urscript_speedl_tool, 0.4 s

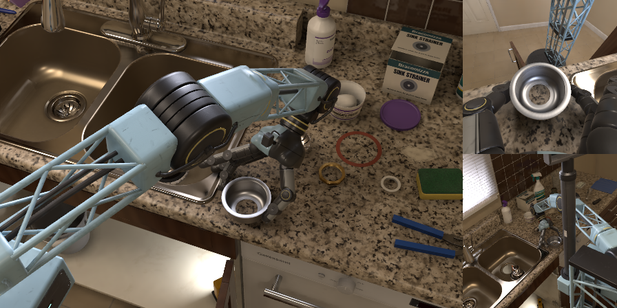R -3 1083 715, -53 59 -61, -75 0 66, 102, tips 0 -59 176, 30 124 157, 0 66 178, -30 122 160. Camera 2028, -3 79 61, 100 4 0

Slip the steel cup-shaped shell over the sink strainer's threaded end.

speedl(in_tool([0.000, 0.000, 0.000, 0.00, 0.00, 0.00]), a=5)
rq_move(95)
set_thumb([0.000, 0.009, 0.000])
set_index([0.000, 0.000, 0.000])
set_middle([0.000, 0.000, 0.000])
set_ring([0.000, 0.000, 0.000])
